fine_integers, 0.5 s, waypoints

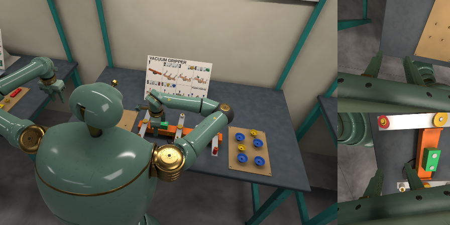R 347 -129 180, 0 1 -100, 98 18 0, 45. L 391 402 242, 0 0 -100, -1 -100 0, 45. Base. Camera -317 -293 1019, 68 11 -72, 18 -98 3
34722,-12850,18043,-20120,-24031,-99,4511,39055,40205,24243,31382,-193,49,4468,0,0,0

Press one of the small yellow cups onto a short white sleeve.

38305,-32543,16284,-24284,-20000,-20,5676,39065,40239,24232,31395,-191,47,4468,-9,-13,0
